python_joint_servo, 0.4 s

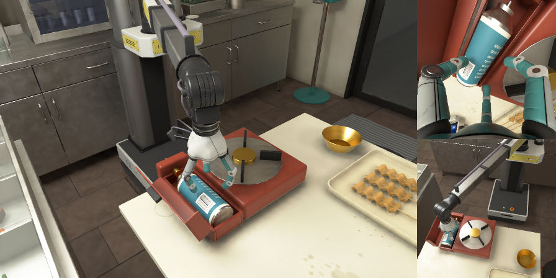R joints 22 251 251 0 -90 -112, 922 -358 107, 0 0 -100, 0 100 0, 72, tips 0 -45 147, 38 22 147, -38 22 147. Torso joints 613. Camera 1392 -685 623, -67 48 -57, 60 80 -4
arm.servo_j([0.390, 0.251, 0.251, -0.001, -1.573, -1.963])
arm.gripper.move(0.072)
arm.move_thumb(0.000, -0.045, 0.147)
arm.move_index(0.038, 0.022, 0.147)
arm.move_middle(-0.038, 0.022, 0.147)
torso.move(0.613)

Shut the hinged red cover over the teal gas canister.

arm.servo_j([0.389, 0.251, 0.251, -0.001, -1.573, -1.963])
arm.gripper.move(0.069)
arm.move_thumb(0.000, -0.032, 0.150)
arm.move_index(0.037, 0.023, 0.150)
arm.move_middle(-0.036, 0.021, 0.150)
